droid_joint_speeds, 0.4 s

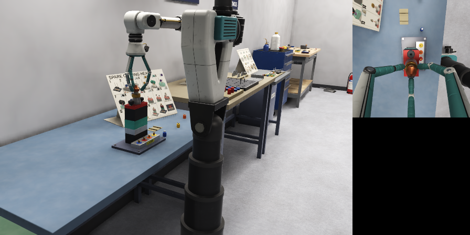R joints 94 58 -89 134 94 -92 -73, 436 -191 264, 0 0 -100, -86 51 0, 38, tips 0 -25 199, 22 12 200, -22 13 199. Torso joints 422. Base. Camera -382 926 548, 46 -84 -29, -87 -49 3

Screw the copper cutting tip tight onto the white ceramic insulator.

[-0.02, 0.00, 0.03, 0.01, -0.01, -0.01, -1.93, 0.83, 0.000, 0.008, 0.000, -0.012, -0.007, 0.000, 0.010, -0.005, 0.000, -0.002, 0.000, 0.000, 0.000]
